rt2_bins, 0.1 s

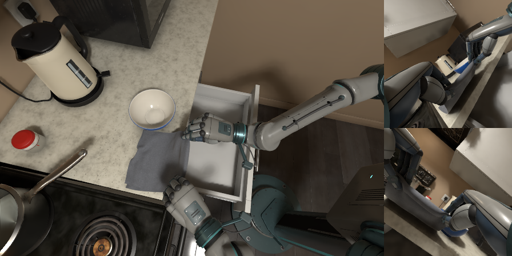R 593 309 979, 57 52 -64, 48 43 77, 0, tips 18 45 122, 21 59 122, 4 51 125, -12 48 120, -28 50 106. L 512 416 980, 62 -3 -78, -78 2 -62, 0, tips 16 -41 123, 21 -55 121, 5 -50 124, -13 -47 120, -28 -50 106. Camera 461 439 1480, 27 -29 -92, -66 -75 5

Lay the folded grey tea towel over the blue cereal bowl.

0 127 128 143 128 128 128 255 128 128 128 128 128 128 128 128 128 128 128 128 128 128 128 127 128 143 128 128 128 254 128 128 128 128 128 128 128 128 128 128 128 128 128 128 128
